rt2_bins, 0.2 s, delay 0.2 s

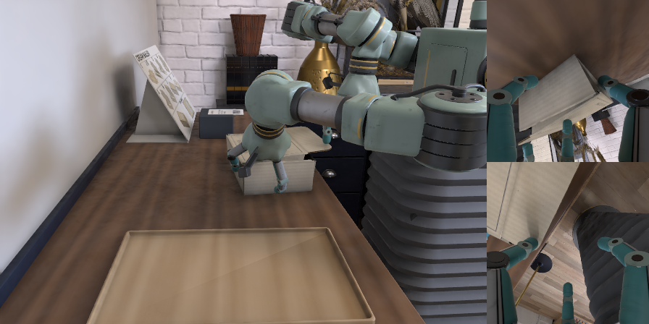R 322 46 107, 6 0 -100, -99 -11 -6, 103, tips 0 -59 146, 52 29 146, -52 30 146. L 532 103 62, -4 -64 -77, 100 -6 0, 101, tips 0 60 146, 52 -29 146, -49 -29 147. Base. Camera 641 926 370, -7 -94 -34, -100 7 1

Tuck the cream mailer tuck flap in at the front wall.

0 127 128 121 128 128 128 69 128 128 128 128 128 128 128 128 128 127 128 128 128 128 128 71 128 128 128 128 128 128 128 128 128 128 128 128
